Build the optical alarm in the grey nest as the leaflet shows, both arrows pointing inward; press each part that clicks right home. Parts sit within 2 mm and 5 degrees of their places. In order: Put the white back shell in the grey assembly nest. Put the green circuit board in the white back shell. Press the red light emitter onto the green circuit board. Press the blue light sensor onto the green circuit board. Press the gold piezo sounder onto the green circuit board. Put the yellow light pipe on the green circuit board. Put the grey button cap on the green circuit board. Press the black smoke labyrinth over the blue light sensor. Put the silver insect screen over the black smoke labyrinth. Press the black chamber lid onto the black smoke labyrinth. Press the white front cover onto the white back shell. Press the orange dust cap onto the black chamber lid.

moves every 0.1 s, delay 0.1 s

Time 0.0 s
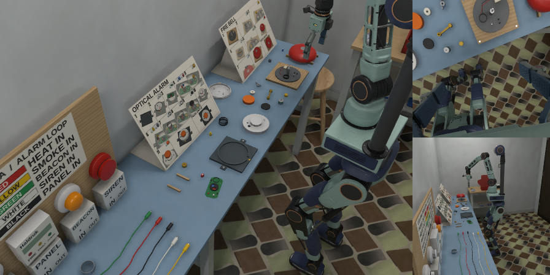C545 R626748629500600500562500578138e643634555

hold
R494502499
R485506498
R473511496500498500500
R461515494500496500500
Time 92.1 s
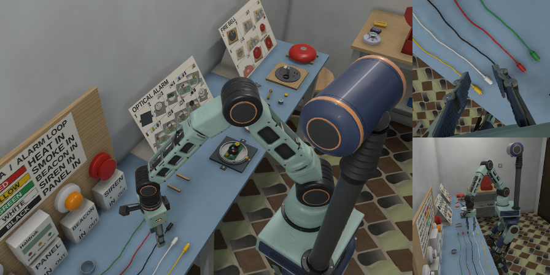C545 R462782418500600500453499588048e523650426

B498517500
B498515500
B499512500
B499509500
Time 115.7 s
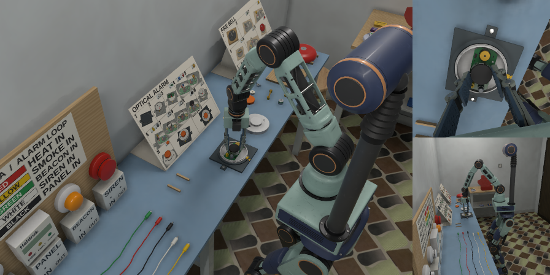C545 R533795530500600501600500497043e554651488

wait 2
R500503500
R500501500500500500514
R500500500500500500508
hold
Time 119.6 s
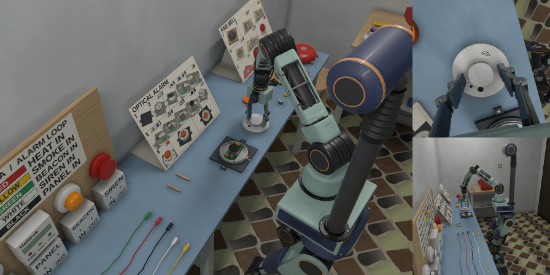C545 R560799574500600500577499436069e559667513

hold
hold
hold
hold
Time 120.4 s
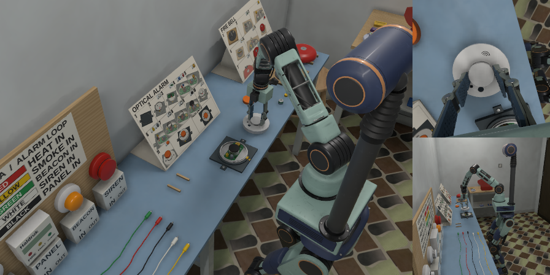C545 R560797574500600500577500436051e560665512

R500489500
hold
R500499500
hold
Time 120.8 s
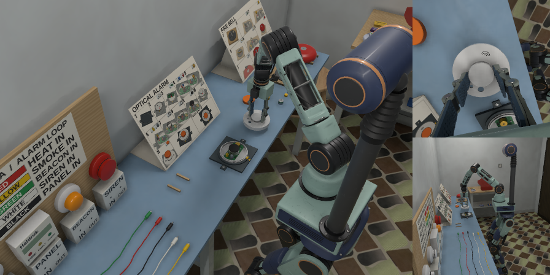C545 R561793574500600500577499436051e560663510

hold
R496495494
R491488486500497500500
R483482473500489499500
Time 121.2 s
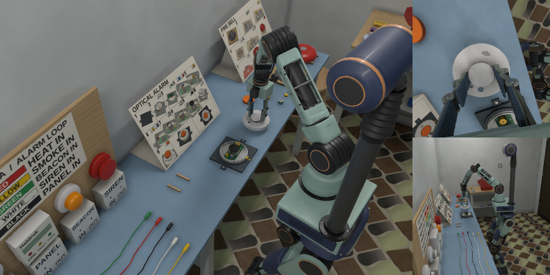C545 R559791572500600499577500436051e560662509

R476480463500482499500
R469483454500476500500
R466489449499472500500
R468497450499472500500
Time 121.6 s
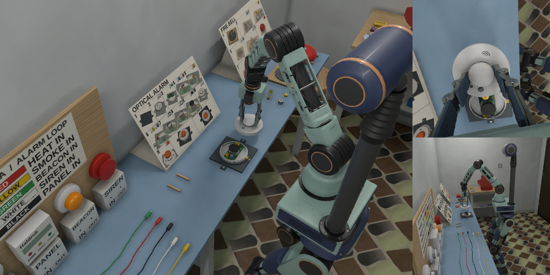C545 R548784555500600501592500462051e560652496

R470502453499475500500
R476505462499482500500
R481506470499488500500
R487505480499494500500
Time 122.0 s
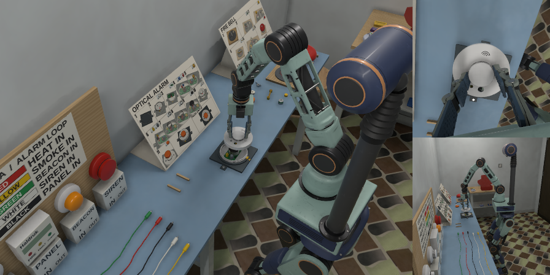C545 R536785536501600501600499494051e559647486

R492505486
R495504492
R498503496
R499501498
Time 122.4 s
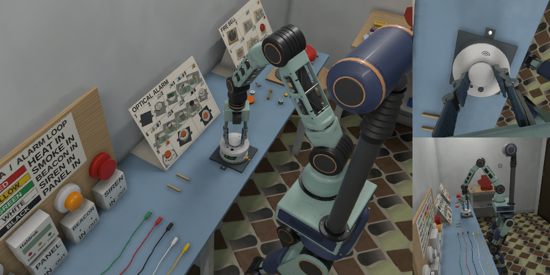C545 R533786531501600500600499498051e557647484

R499501498
hold
hold
hold
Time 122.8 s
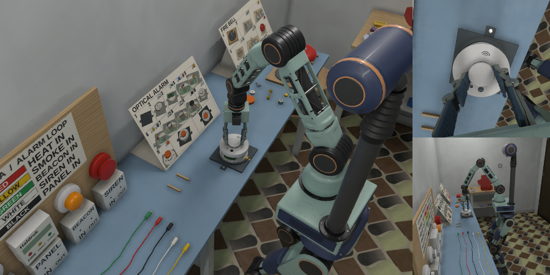C545 R533787530501600500600499498051e557647483

R500501500
R500503500
R500504500
R500504500
R501505500
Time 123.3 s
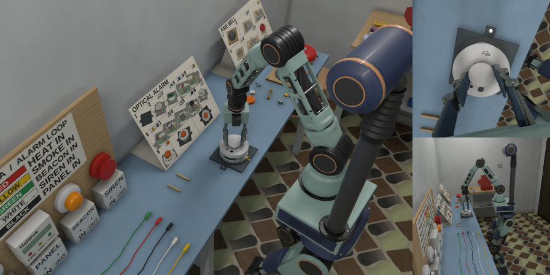C545 R533788530501600500600499498051e556648484

R501505500
R500505500
R500505500
R500505500
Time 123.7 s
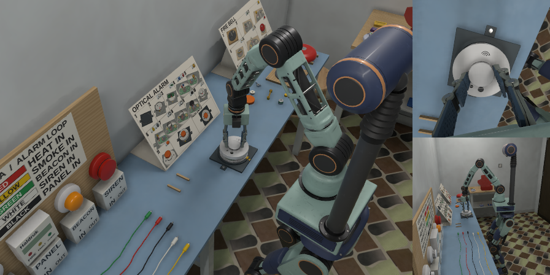C545 R533791530501600500600499497051e555649485

R500504500
R500503500
R500503501
R500504501
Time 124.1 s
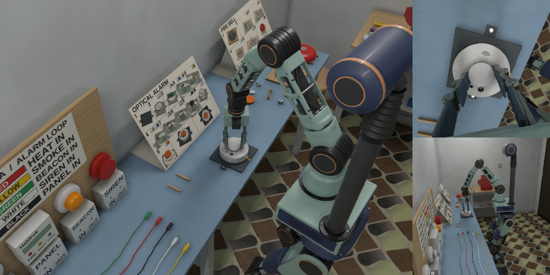C545 R533792530501600500600499497051e555650486

R500504500
R500504500
R500504499
R500504500
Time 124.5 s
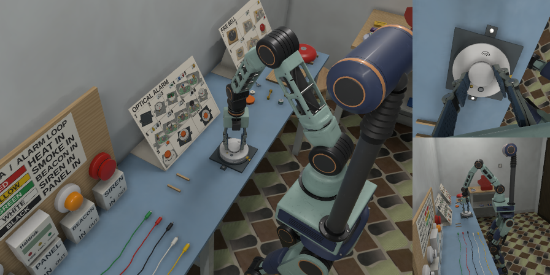C545 R533794530501600500600499497051e554651487

R501504500
R501504500
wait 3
R501502500
R501501499500500500515
R501501499500500500508
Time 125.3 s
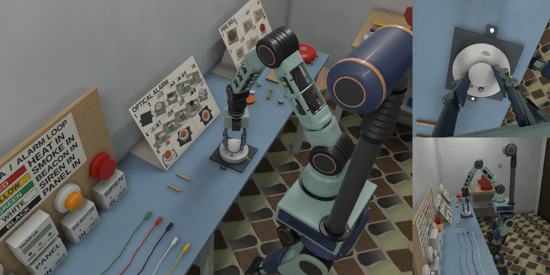C545 R533794530501600500600499497051e554651488

R500500500
hold
hold
R500500500
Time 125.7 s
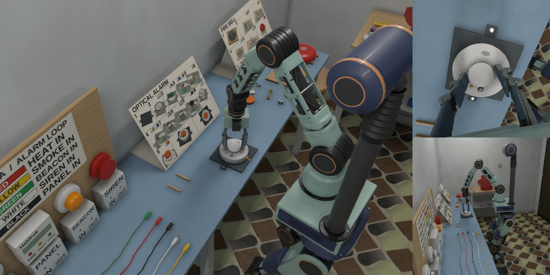C545 R533795530501600500600499497059e554651488

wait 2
R500491500
R501483503500500500535
R505484516
R508490533
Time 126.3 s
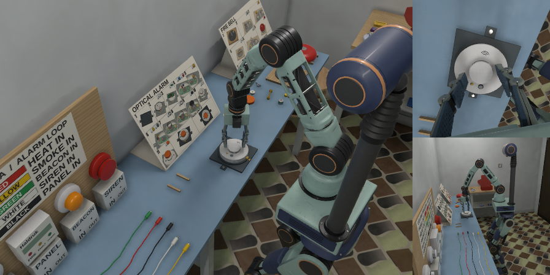C545 R534789533500600500600500498071e556649486

R511495548
R513498554
R515501558
R515503557
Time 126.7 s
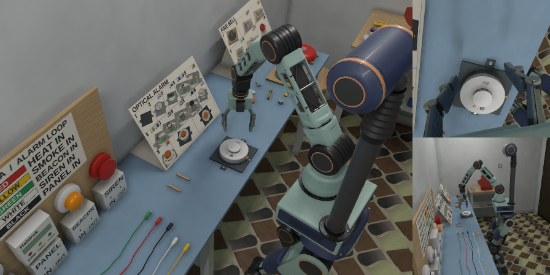C545 R539788553501600499600499498094e557653495

R515501558
R514499559
R514499558
R515500559
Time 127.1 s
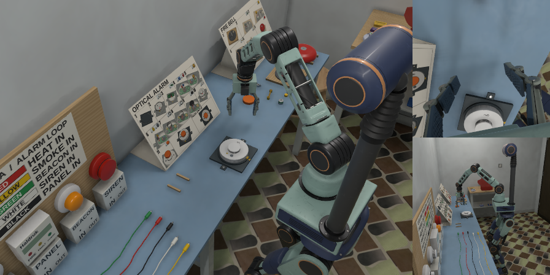C545 R545788578501600499600499498094e560663509

R516500559
R515500556
R514503551
R513507543
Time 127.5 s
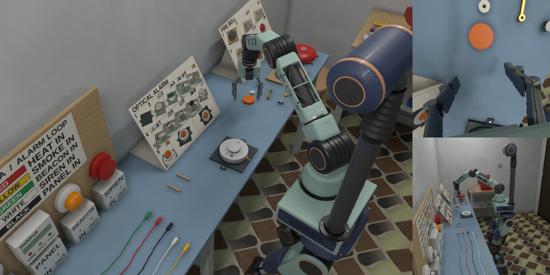C545 R552788603501600499600499497094e564678524

R510514532
R506518522
R503517513
R502512508
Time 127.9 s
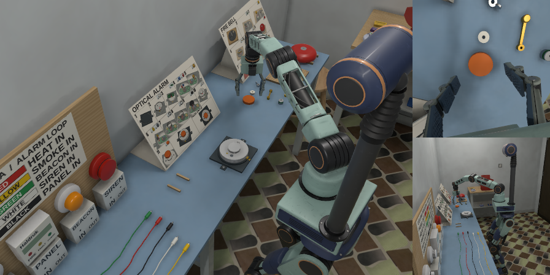C545 R556794615501600499600499497094e569695534

hold
R500501501
hold
hold
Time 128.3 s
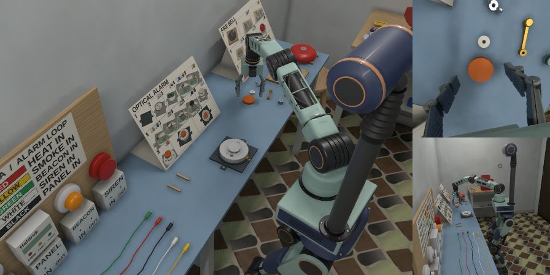C545 R556797617501600500600499497094e570699535

R500505501501500500481
R500509501
R500512500
R500510500
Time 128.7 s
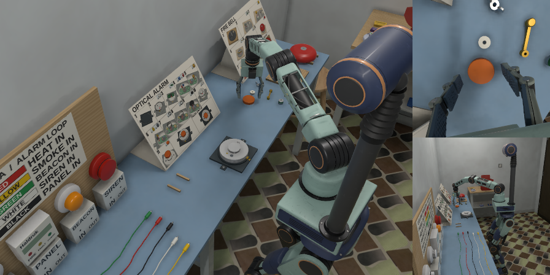C545 R556799617501600501600499498077e570699535

R500508500
R500505500
R500503500
hold
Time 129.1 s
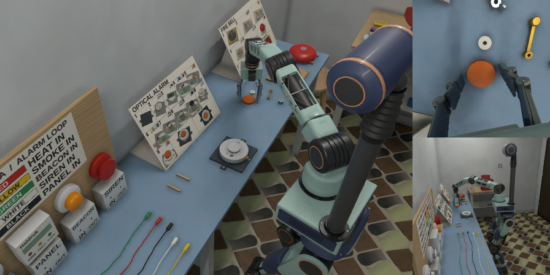C545 R556802617501600501600499497075e570701536

hold
hold
R500500500500500500473
hold
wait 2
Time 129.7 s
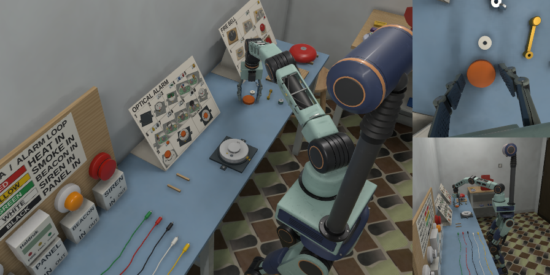C545 R556802617501600501600499497068e570702536

hold
hold
hold
hold
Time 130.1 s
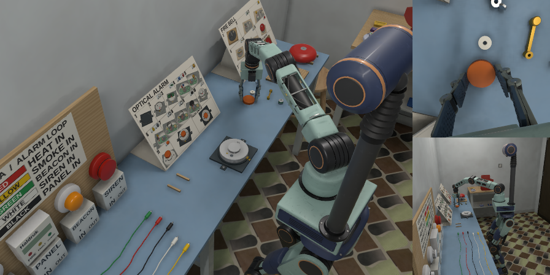C545 R556802617500600501600500497056e570702536

R500497500
R500491500
R500486501
R500485501
R501489500
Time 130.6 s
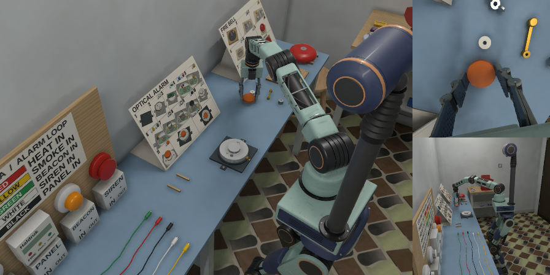C545 R556798617500600501600500497056e570699535

hold
R500499500
hold
hold
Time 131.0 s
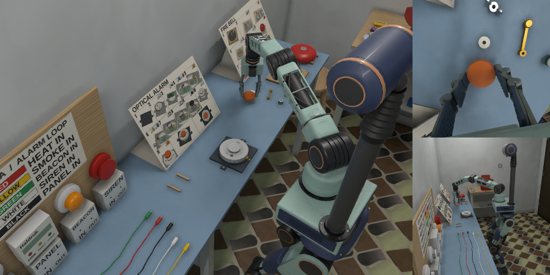C545 R556796617501600501600499497056e570698535

R499492495
R498482489
R494475478500499500500
R490475465e486455475
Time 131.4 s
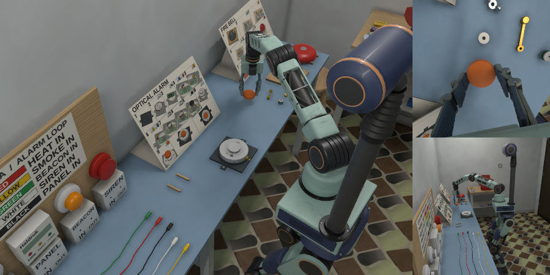C545 R556791614500600501600500498056e569693533

R485484453499498500500
R482494444
R481499438499498499500
R481499436499498499500
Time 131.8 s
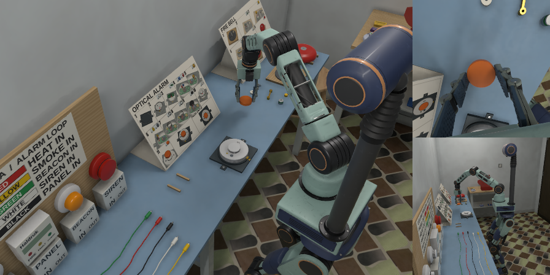C545 R549785592500600501600500500056e563672520

R481499435499498500500
R484499437498498500500
R486500438498498499500
R486502440499498499500
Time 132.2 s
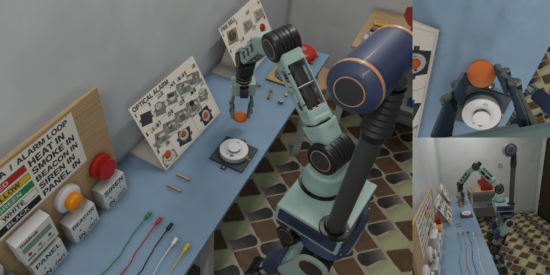C545 R540785561500600501600500504056e559655499

R487503443499498500500
R488502449
R490504458
R492505467
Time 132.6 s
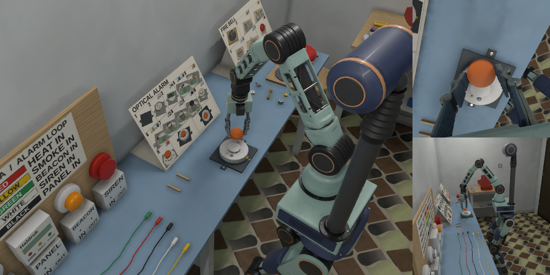C545 R535786538500600501600500506056e558648488

R495506479499499500500
R496505487
R497503492
R498502495
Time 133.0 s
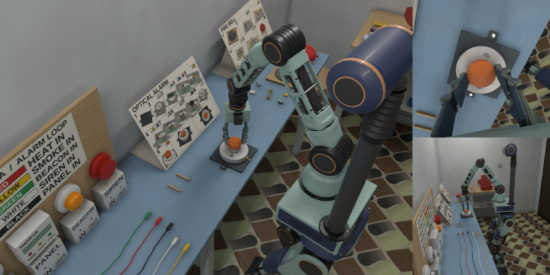C545 R533788532500600500600500506056e558648486

R499502497
R500501498
R500501498
R500500499
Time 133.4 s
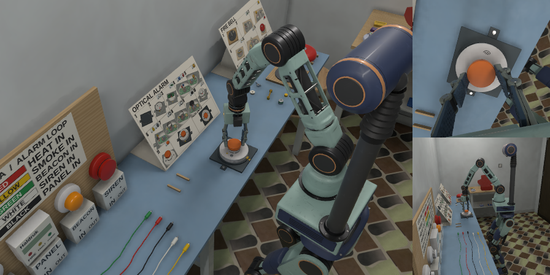C545 R533789530500600500600500506056e557648485

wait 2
R500501500
R501502500
R501503500
R500504500
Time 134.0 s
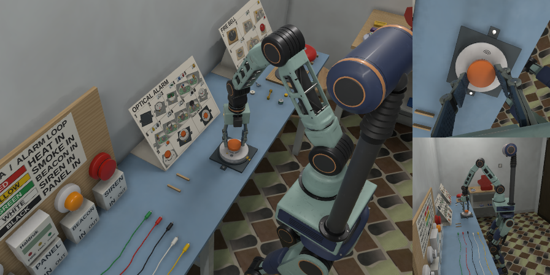C545 R533789530500600500600500506056e557648485

R499504500
R500504500
R500504500
R500505500
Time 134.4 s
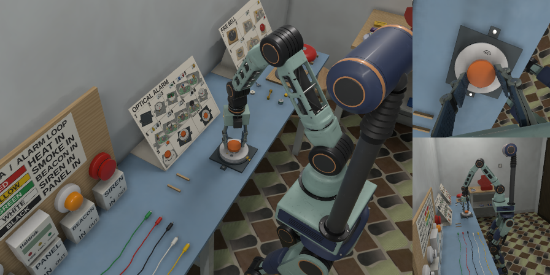C545 R533791530500600500600500506056e556649486

R500505500
R500504500
R500504499
R499505499
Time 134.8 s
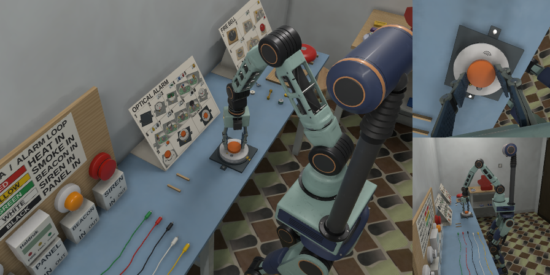C545 R533793530500600500600500506056e555650487

R500506499
R500507500
R500508500
hold
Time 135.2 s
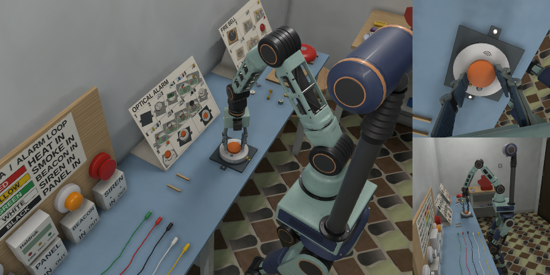C545 R533794530500600500600500506056e555650488

hold
hold
R500504500
R500501500500500500515
R500501500500500500508
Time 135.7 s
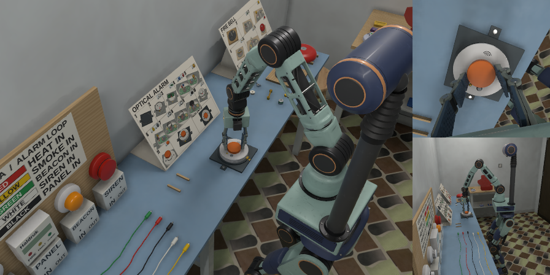C545 R533794530500600500600500506056e555650488

hold
hold
R500499500
hold
hold
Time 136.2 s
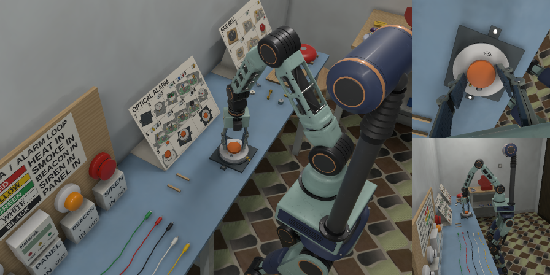C545 R533794530500600500600500506065e555650488

hold
R500491500
R501481500
R502469499
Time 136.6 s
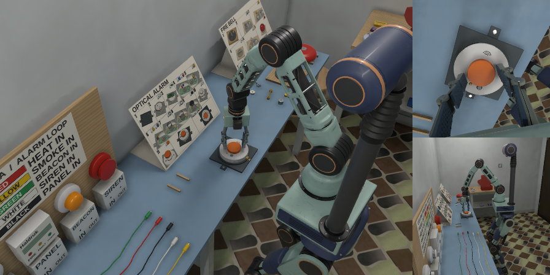C545 R533791530500600500600500506065e556649487

R504461497500500500540
R507456492500500500540
R511458487499500499540
R512464486499500499540
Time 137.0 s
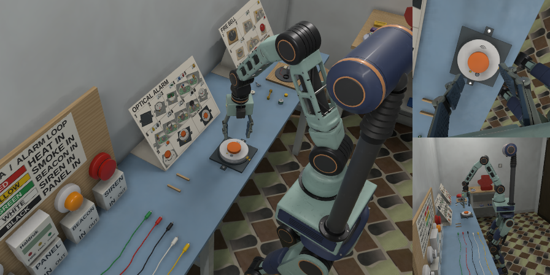C545 R536771527500600500600500506087e568639474

R510472487500500499540
R507480491500500499537
R504486494
R502493497499500500500
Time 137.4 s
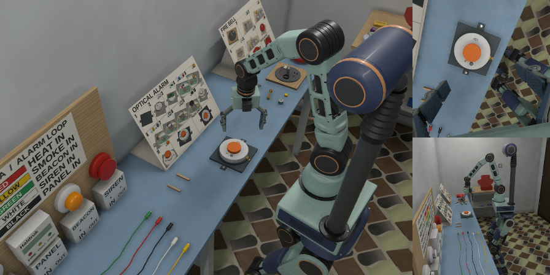C545 R540762523500600501600500506138e577634468

hold
hold
hold
hold
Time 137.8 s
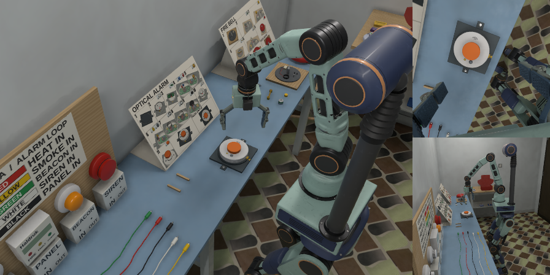C545 R540761522500600500600500506138e578634467

hold
hold
hold
hold
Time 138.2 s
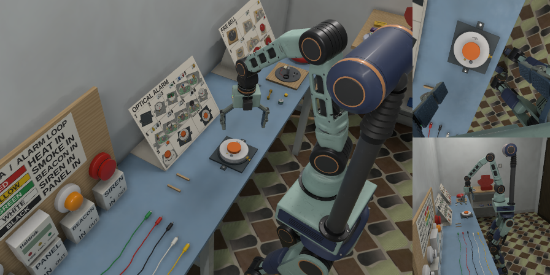C545 R540761522500600500600500506138e578634467

hold
hold
hold
hold
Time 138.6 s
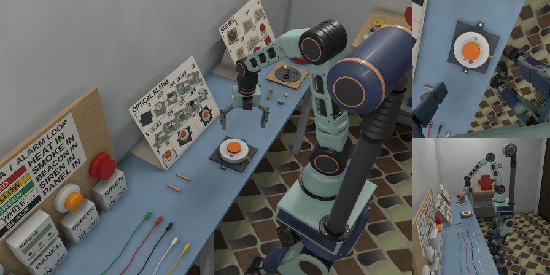C545 R540761522500600500600500506138e578634467

done
